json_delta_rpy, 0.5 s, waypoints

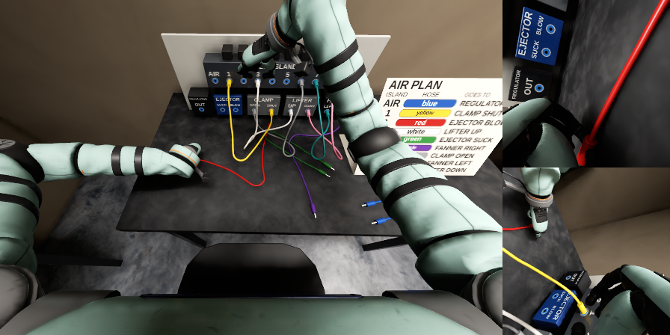R 554 -15 270, 45 -11 -89, 13 99 -6, 14, tips 14 21 90, 14 58 92, 5 36 62. L 482 224 0, 15 43 -89, -97 23 -5, 3, tips 15 -27 90, 15 -48 92, 6 -37 54. Base. Head 0 52. Camera 124 1 520, 52 0 -85, 0 -100 0

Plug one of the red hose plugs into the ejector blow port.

{"right": {"position": {"x": 0.0, "y": 0.1, "z": 0.0}, "thumb": {"thumb_x": -0.1, "thumb_y": 0.0, "thumb_z": 0.0}, "index": {"index_x": -0.4, "index_y": 0.7, "index_z": -0.2}, "middle": {"middle_x": 0.0, "middle_y": 0.2, "middle_z": -0.7}}, "left": {"position": {"x": -10.4, "y": 37.3, "z": 14.3}, "rotation": {"roll": 0.8, "pitch": 0.1, "yaw": 1.2}, "grip": 0.00, "thumb": {"thumb_x": 1.1, "thumb_y": -6.9, "thumb_z": -2.7}, "index": {"index_x": 1.2, "index_y": 7.1, "index_z": -3.5}, "middle": {"middle_x": 0.0, "middle_y": -1.0, "middle_z": -0.9}}, "base": {"forward": -0.1, "left": 0.0, "turn_left": 0.0}}
